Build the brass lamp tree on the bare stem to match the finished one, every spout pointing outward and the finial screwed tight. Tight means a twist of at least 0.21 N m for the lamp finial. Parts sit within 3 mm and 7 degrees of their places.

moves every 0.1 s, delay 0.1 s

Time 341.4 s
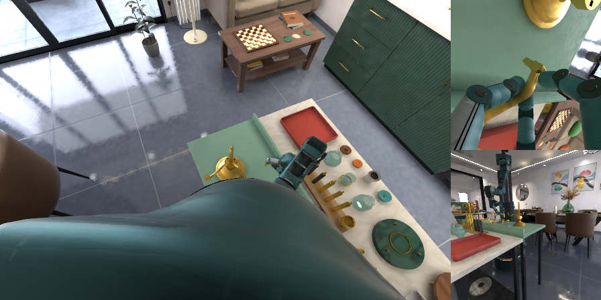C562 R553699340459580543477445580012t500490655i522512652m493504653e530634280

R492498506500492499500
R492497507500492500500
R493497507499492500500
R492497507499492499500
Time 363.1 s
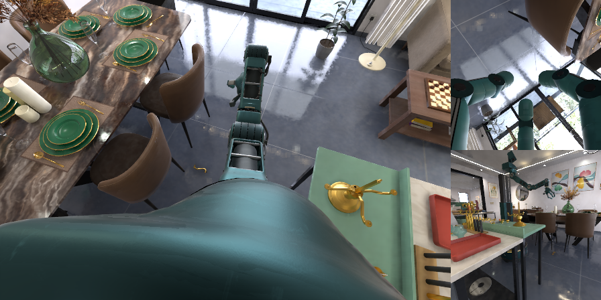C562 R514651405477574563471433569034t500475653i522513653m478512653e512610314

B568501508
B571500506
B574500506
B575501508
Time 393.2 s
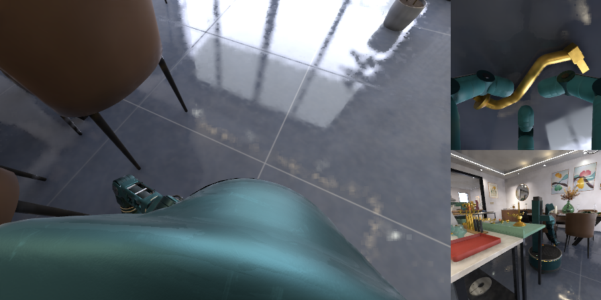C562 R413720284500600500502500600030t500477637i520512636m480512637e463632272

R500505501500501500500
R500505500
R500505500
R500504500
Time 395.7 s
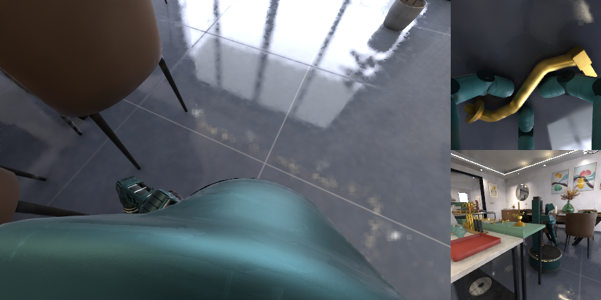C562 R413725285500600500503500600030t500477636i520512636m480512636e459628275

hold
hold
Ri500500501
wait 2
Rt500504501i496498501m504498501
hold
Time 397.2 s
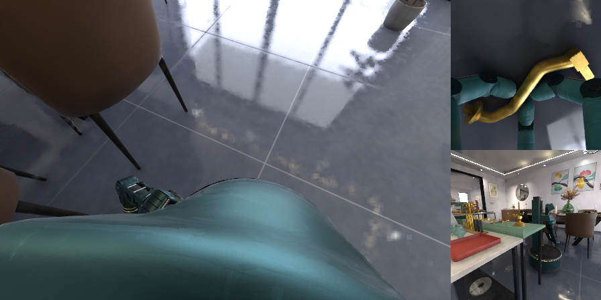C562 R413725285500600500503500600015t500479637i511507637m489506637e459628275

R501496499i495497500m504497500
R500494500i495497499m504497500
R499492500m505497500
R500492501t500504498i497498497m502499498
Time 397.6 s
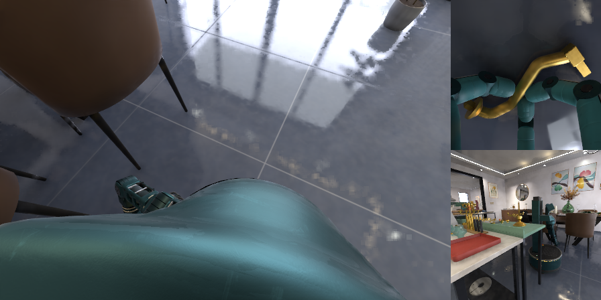C562 R413723285500600500503500600009t500478637i507504638m493504637e461629274

R501492500t500507498i494497495m504497496
R501493500t500506498
R500495499t500504501i497498500m503498500
R500497500t500504502
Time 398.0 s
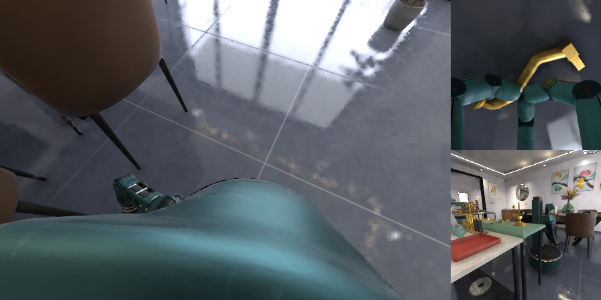C562 R413720285500600500503500600003t500485635i506504637m494504636e464632272

Rt500504501
Rt500505500
Rt500505500
Rt500505500
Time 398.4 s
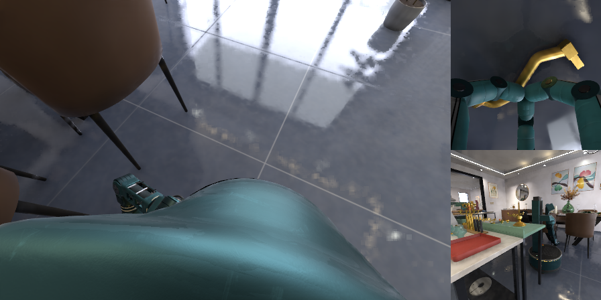C562 R413719285500600500503500600000t500490636i506504639m494504638e464632272

Rt500505500
Rt500502498i495497495m505497496
Rt500504496i492496493m508496494
hold
Rt500502498i495497495m505497495
R499500499t500495499i502501497m497502497
R499501499t500487501i511506499m489506499
R500501499t500485502i513508499m487508500
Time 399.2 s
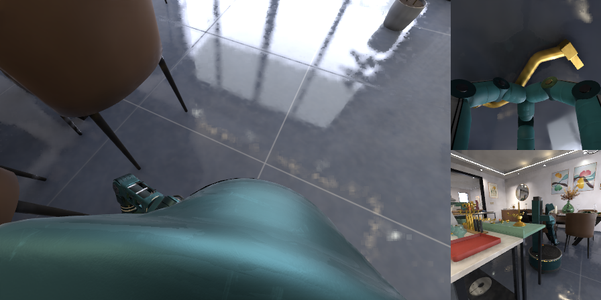C562 R413719285500600500503500600000t500491636i507504637m493504637e464632272

R500501499t500490501
R500501499
R500501499
hold
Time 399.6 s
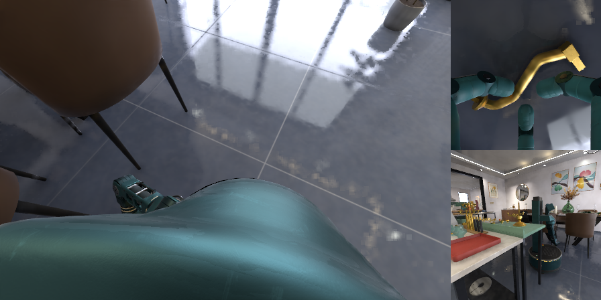C562 R413720284500600500503500600028t500477637i519511636m481511637e464632272

hold
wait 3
R500502500
R500504500
R500506500
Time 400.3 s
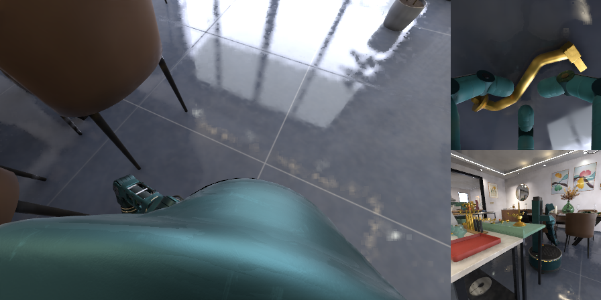C562 R413721284500600500503500600030t500476637i520511636m480511637e464632272

R500507500
R500507500
R500506500
R500505500
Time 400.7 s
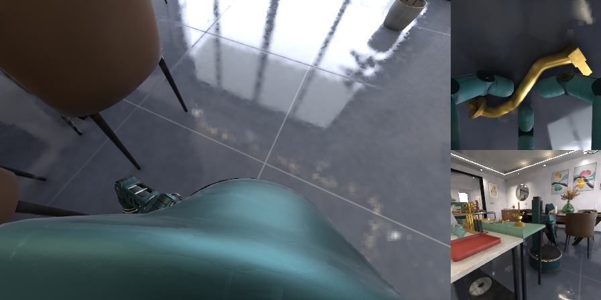C562 R413723284500600500503500600030t500476637i520511636m480511637e462630273

R500504500
R500503500
hold
hold
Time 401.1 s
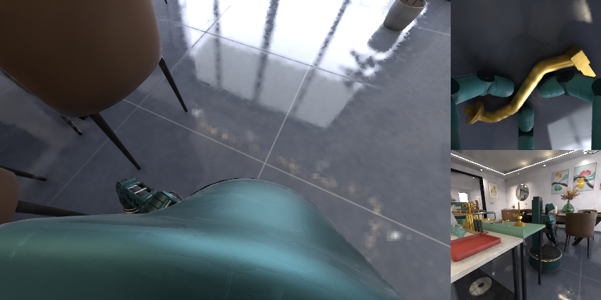C562 R413725284500600500503500600029t500477637i520511636m480512637e460629274

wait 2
Rt500506500i496498500m504497500
hold
Rt500505500i496498500m505497500
Rt500499500i496498500m505497500
Ri496498500
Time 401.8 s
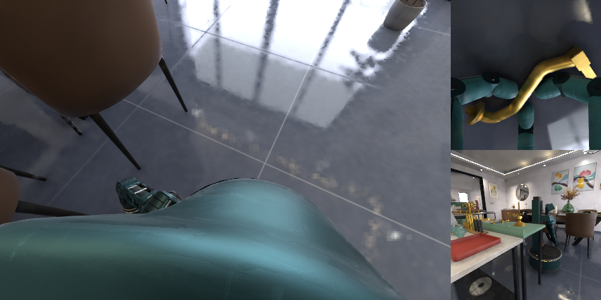C562 R413725284500600500503500600020t500481637i516509636m484509637e460629274

Ri496498500m505497500
R500500500i496497500
Ri496497500m505497500
Ri495497500m499500500
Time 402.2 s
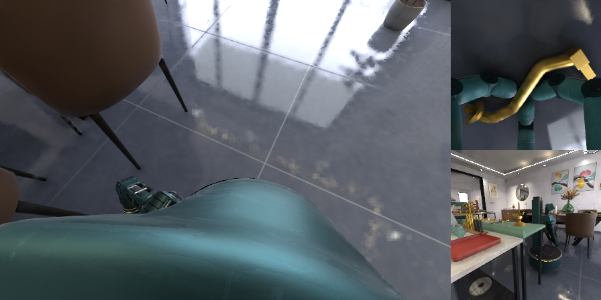C562 R413725284500600500503500600015t500480637i512507637m489506637e460629274

Ri495497500
Ri495497500
Ri495497499
R501501499t500503499i497499498m503499499
Rt500506497i495497495m506497496
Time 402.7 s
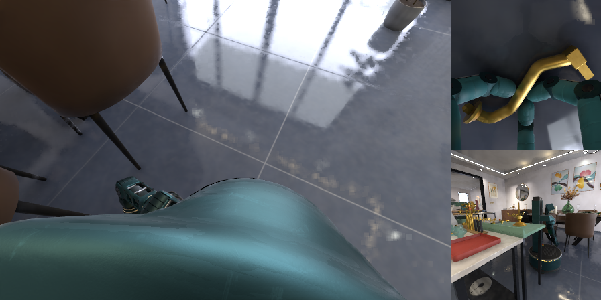C562 R413725285500600500503500600013t500479637i508504638m488507637e460629274

Rt500508496i492496493m509495494
Rt500508496i492495493
Rt500508496i492495494
Rm505497497
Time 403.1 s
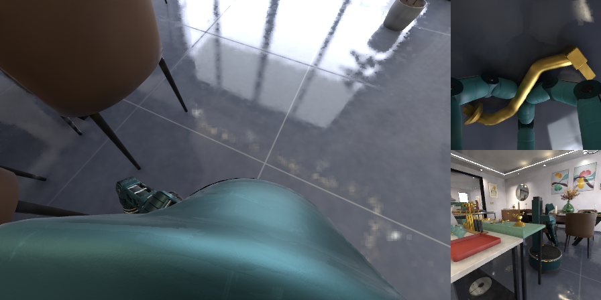C562 R413725284500600500503500600007t500481636i507504636m493504634e460629274

R500499500
R499498500
R499497500
R499495501
R500495500
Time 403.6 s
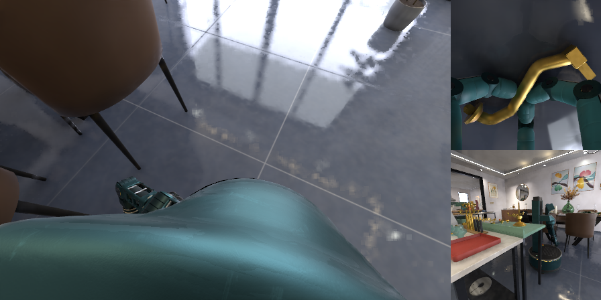C562 R413724284500600500503500600007t500481637i506504636m493504634e460629274

R500495500
R500494500
R500493500
R500494500
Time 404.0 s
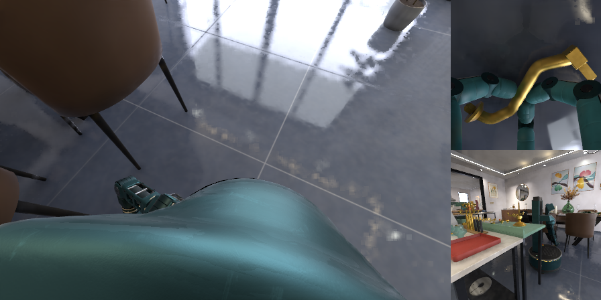C562 R413722284500600500503500600007t500480637i506504636m493504634e462631273

R500497500
R499498501
R499498501
hold
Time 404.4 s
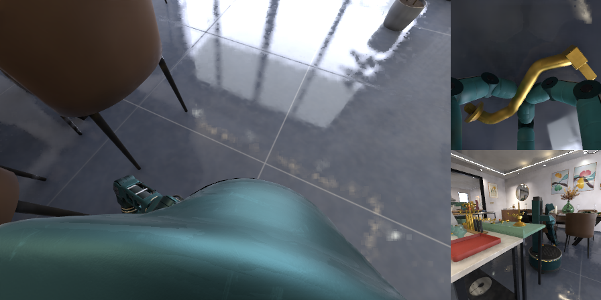C562 R413721284500600500503500600007t500480637i506504636m493504634e463631272

R500499500
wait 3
R500498500
R500497500
R500496500
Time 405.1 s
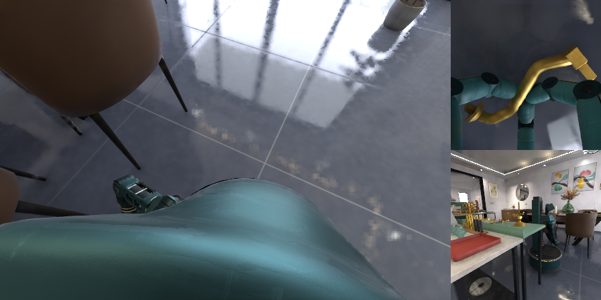C562 R413720284500600500503500600007t500480637i506504636m493504634e464632272

R500495500
R500494500
R500493500
R500493500
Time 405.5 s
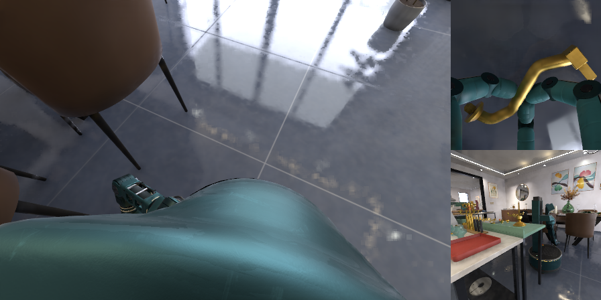C562 R413719284500600500503500600007t500480637i506504636m493504634e465632271

R500493500
R500494500
R500494500
R500495500
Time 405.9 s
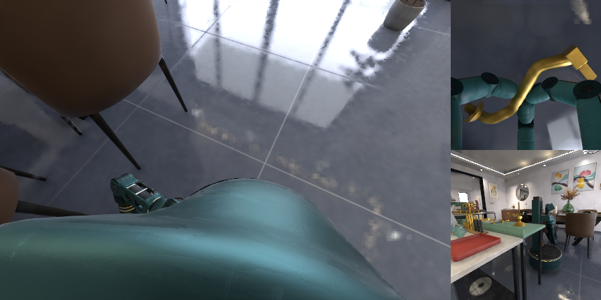C562 R413716284500600500503500600007t500480637i506504636m493504634e466633270

R500496500
R500497500
hold
hold
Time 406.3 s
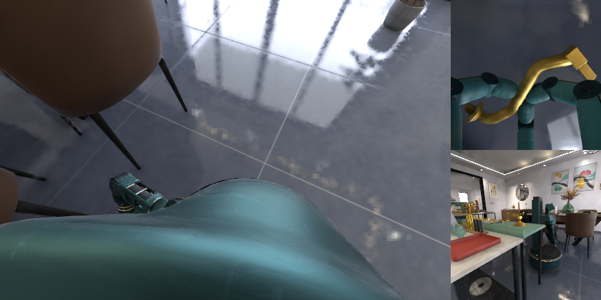C562 R413715284500600500503500600007t500480637i506504636m493504634e467634270

hold
B500500499
B500500495
B499500489
B498500482
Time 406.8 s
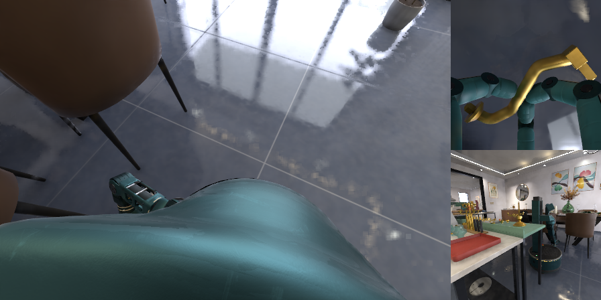C562 R413714284500600500503500600007t500480637i506504636m493504634e467634270

B498500476
R500500501 B498500471
B497500465
B496500459
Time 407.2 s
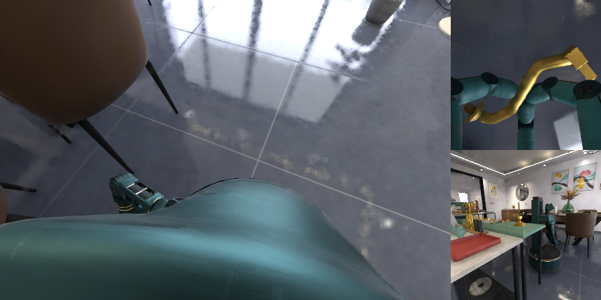C562 R413715284500600500503500600007t500480637i506504636m493504634e467634270

B496500454
R500499500 B495500449
B495500444
B495500439
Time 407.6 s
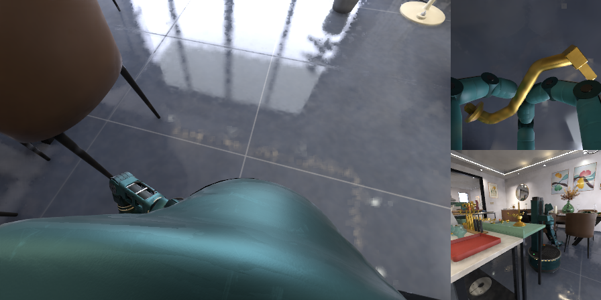C562 R413715284500600500503500600007t500480637i506504636m493504634e466634270

B495500435
B494500431
B493500427
B493500424
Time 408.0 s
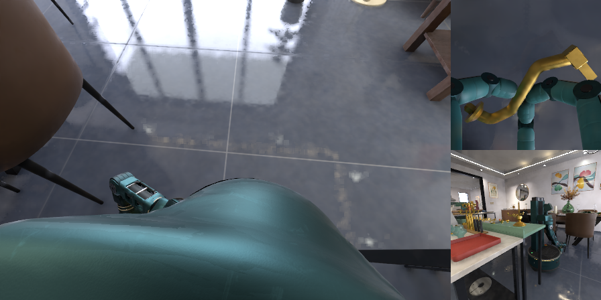C562 R413715285500600500503500600007t500481637i506504636m493504634e467634270

R501499501 B493500420
B493500417
B492501414
B492501413
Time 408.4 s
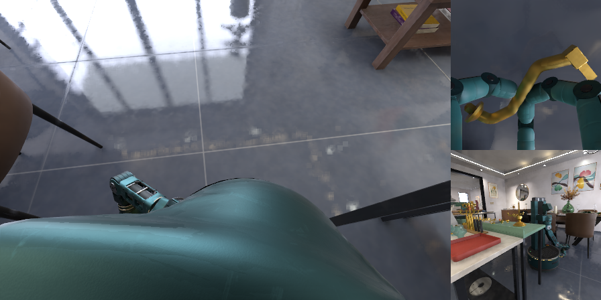C562 R414714285500600500503500600007t500481637i506504636m493504634e466634270

B492501411
B492501411
B492501409
B492501409
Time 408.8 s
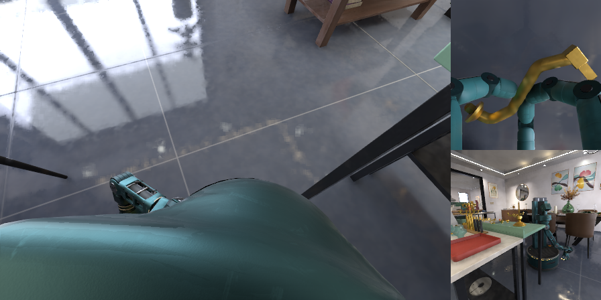C562 R414714285500600500503500600007t500481637i506504636m493504634e466634270

B492501408
B492501409
B492501410
B492501411
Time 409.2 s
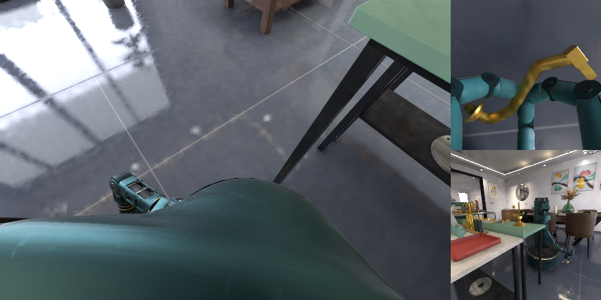C562 R414714285500600500503500600007t500481637i506504636m493504634e466634270

B492501413
B492500416
B493500418
B493500420
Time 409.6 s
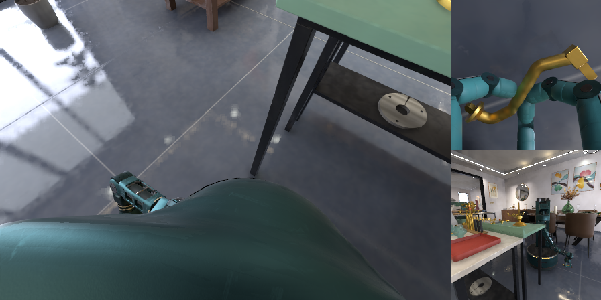C562 R414714285500600500503500600007t500481637i506504636m493504634e466634270

B493500423
B493500426
B494500431
B495500434
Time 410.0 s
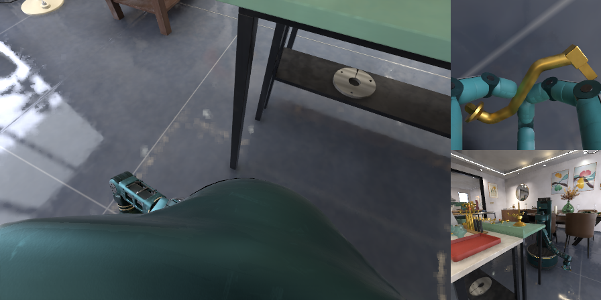C562 R414714285500600500503500600007t500481637i506504636m493504634e466634270

B495500439
R499500499 B495500444
B495500450
B496500454
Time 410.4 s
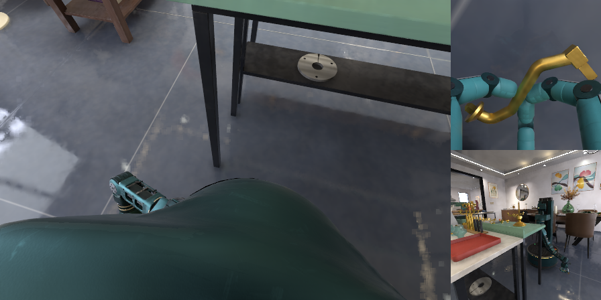C562 R413715285500600500503500600007t500481637i506504636m493504634e466634270

B496500459
B497500465
B497500471
B498500477
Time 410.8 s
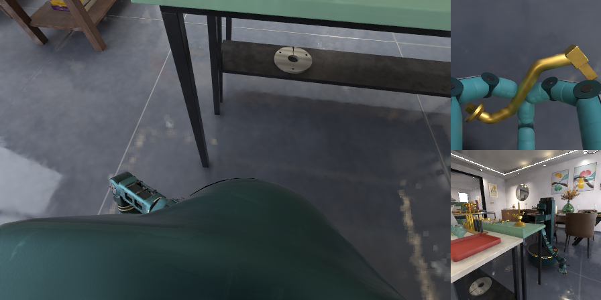C562 R413715285500600500503500600007t500481637i506504636m493504634e466634270

B498500483
B499500489
B500500495
hold
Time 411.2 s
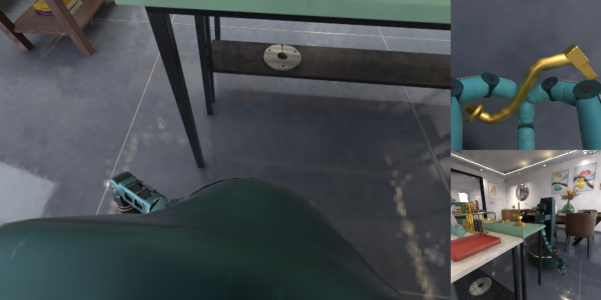C562 R413715285500600500503500600007t500481637i506504636m493504634e467634270

hold
hold
R500499500 B500500500
R500497500
R500494500e500494500
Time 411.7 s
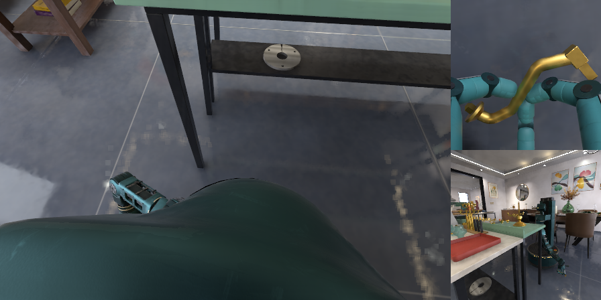C562 R413714285500600500503500600007t500481637i506504636m493504634e467634270

R500490500e500489500
R500486500e499485500
R500484500e500484500
R500481500e500481500
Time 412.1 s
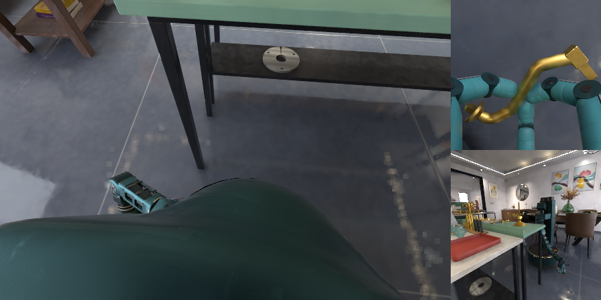C562 R413714285500600500503500600007t500481637i506504636m493504634e467635270

R500477500e500479500
R500474500e501478499
R500472500e502479499
R500475500e501479499
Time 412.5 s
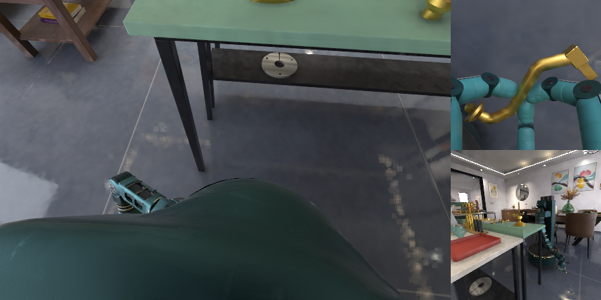C562 R413714285500600500503500600007t500481637i506504636m493504634e467635270

R500477500e500479500
R500478500e500478500
R500477500e500478500
R500478500e500478500
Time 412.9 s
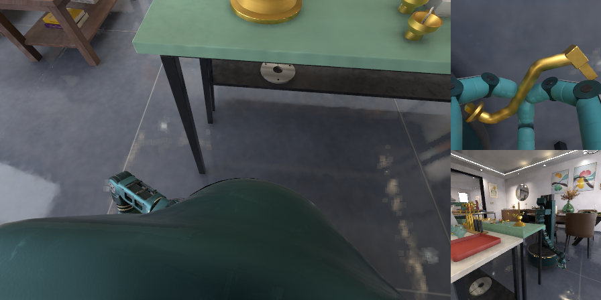C562 R413713285500600500503500600007t500481637i506504636m493504634e468635270

R500477500e500478500
R500477500e500478500
R500478500e500478500
R500478500e500478500
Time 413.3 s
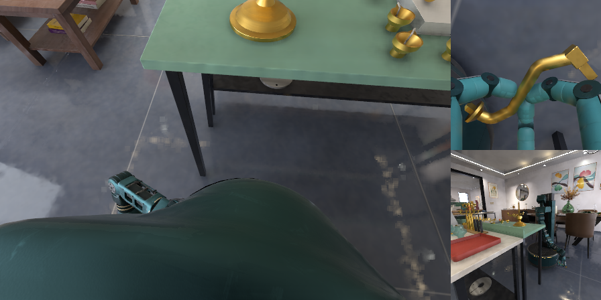C562 R413713284500600500503500600007t500481637i506504636m493504634e468635270

R499478500e500478500
R499478500e500478500
R500479500e500478500
R500477500e500478500
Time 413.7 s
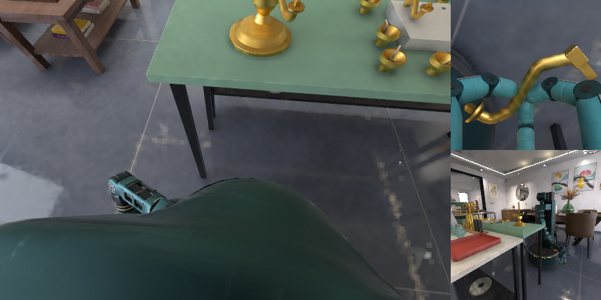C562 R413713284500600500503500600007t500481637i506504636m493504634e467635270

R500477500e500478500
R500477500e500478500
R500477500e501478500
R500477500e500478500
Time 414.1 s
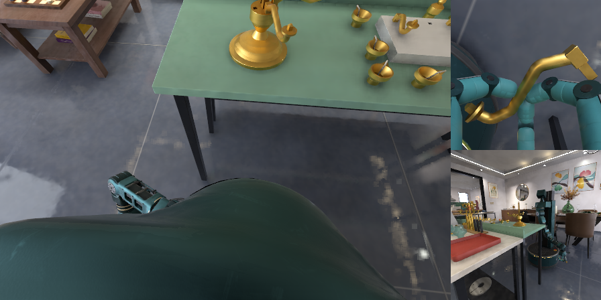C562 R413713284500600500503500600007t500481637i506504636m493504634e467635270

R500478500e500478500
R501479500e500478500
R500477500e500478500
R500478500e500478500
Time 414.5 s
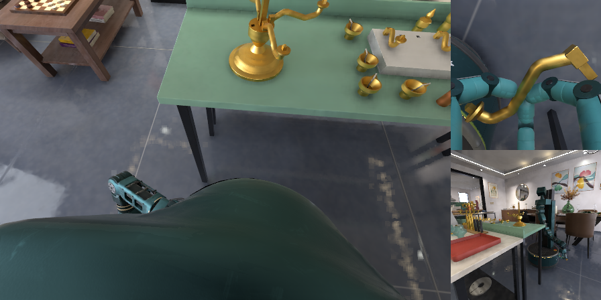C562 R413713285500600500503500600007t500481637i506504636m493504634e467635270

R500477500e500478500
R500478500e500478500
R500477500e500478500
R500477500e500478500
